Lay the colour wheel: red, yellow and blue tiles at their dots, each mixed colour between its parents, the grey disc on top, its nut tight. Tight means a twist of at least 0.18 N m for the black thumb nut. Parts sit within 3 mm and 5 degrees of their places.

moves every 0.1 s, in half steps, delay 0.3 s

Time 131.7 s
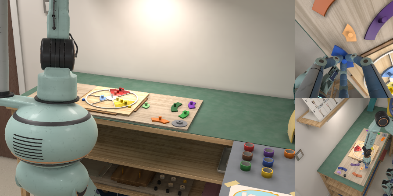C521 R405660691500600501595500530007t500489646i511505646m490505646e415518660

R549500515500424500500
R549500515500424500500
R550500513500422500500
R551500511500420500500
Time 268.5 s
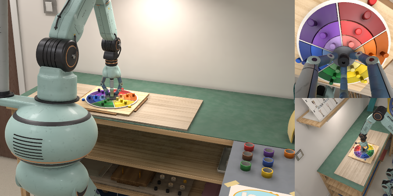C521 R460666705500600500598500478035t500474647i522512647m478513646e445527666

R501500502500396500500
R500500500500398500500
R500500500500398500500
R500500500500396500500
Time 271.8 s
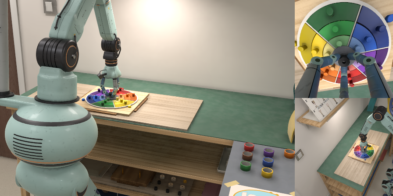C521 R460666705500600500472500596022t500481646i517508646m484510646e445527666

R500498500500572500500t500523488i470487481m527483481
R501498502500572500500t500525486i468485477m530482478
R501498502502572499500t500526485i466485476m531481476
R501498502502570499500
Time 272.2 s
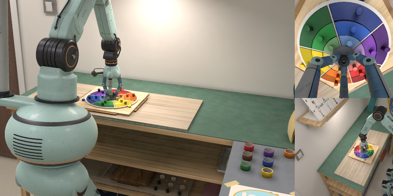C521 R459666705500600499519501598022t500481646i517508646m484510646e445527666

R500498500501570502500t500524487i469486479m528482479
R500498500501572502500t500519491i474490485m523485485
R500498500500572500500
R500498500500570500500
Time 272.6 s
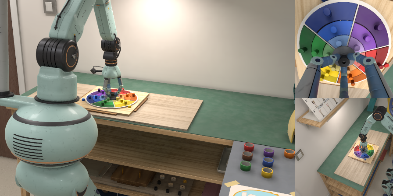C521 R459666705500600500568500574022t500481646i517509646m484510646e445527666

R500498500500572500500t500519490
R500498500500572500500t500520489i472490483m524484483
R500498500500572500500t500522488i468489480m526481481
R500498500500568500500t500525486i465489476m528478477
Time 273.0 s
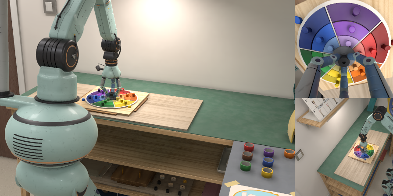C521 R459666705500600500596500528022t500481646i517509647m484511646e445527666

R500498500500552500500t500525485i462490474m528476476
R503498500500536500500m527475476
R500500500500484500500i461493474m526473476
hold
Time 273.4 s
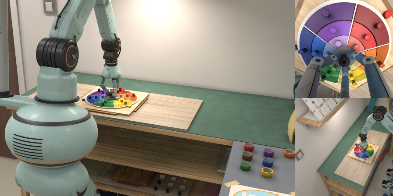C521 R459666705500600500597500474021t500483646i519505646m487514646e445527666

Ri461493475m525473477
hold
Ri461493475m525473477
Rt500513494i478495489m516487491
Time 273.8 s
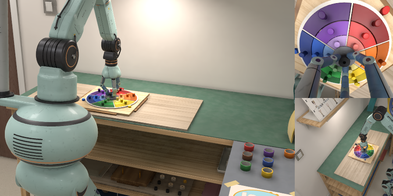C521 R459666705500600500598500481021t500483645i518507646m486513646e445527666

Rt500499500i500499500m501500500
R500502497t500498500i502501500m499501500
Rt500496500i503502500m496501500
R500502500t500493500i505505500m492502500
Rt500492500i504507499m491501500
R500494500i503506499m494500500
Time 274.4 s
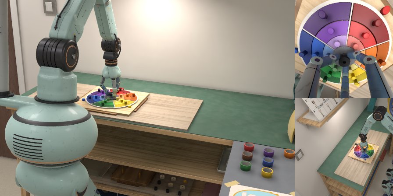C521 R459666705500600500598500481027t500480646i522507647m484515646e445527666

R500482500i500503500m497499500
R500460500t500500501
R500438500
R500424500
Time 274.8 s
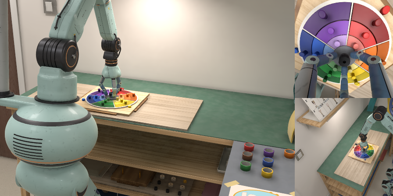C521 R459663705500600500598500481041t500472646i525514646m476515646e444526665

R501420502
R501420502
R500422500
R500436500
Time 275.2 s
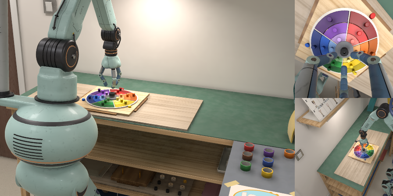C521 R459649705500600501598500481040t500472647i524514646m476514646e441517656

R501458502
R500476503
hold
R500500500
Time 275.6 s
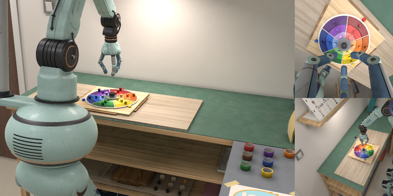C521 R459635705500600500598500481040t500472647i524514646m476514646e438510648

hold
hold
hold
hold
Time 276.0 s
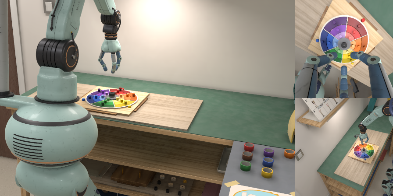C521 R459634705500600500598500481040t500472647i524514646m476514646e438510647

hold
hold
hold
hold
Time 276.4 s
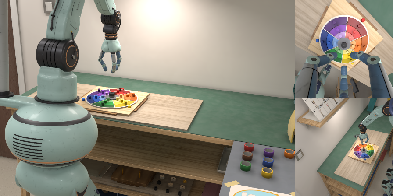C521 R459634705500600500598500481040t500472647i524514646m476514646e438510647

hold
